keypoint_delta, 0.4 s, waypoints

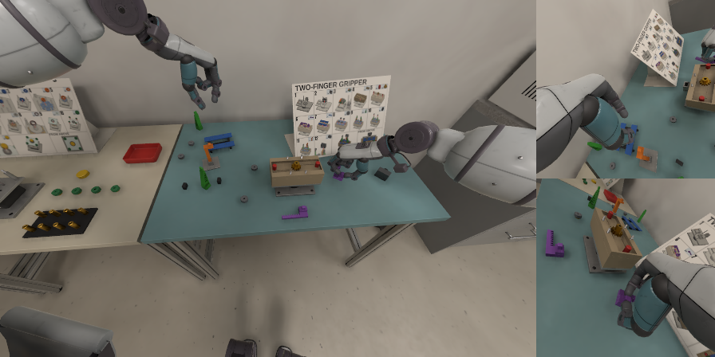R 275 511 438, -5 100 3, -83 -5 56, 3, tips 24 40 134, 27 72 136, 9 54 80. L -180 263 518, 0 100 0, -59 0 -80, 14, tips 21 -34 153, 23 -82 154, 8 -55 93. Base. Head 11 51. Camera 561, 0 77 63, 100 0 0

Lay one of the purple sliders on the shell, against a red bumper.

R496478500497500503506500500t501512494i502489494m500501499 L500500500503500504498500497t500500500i500501500m500500500 B500500500
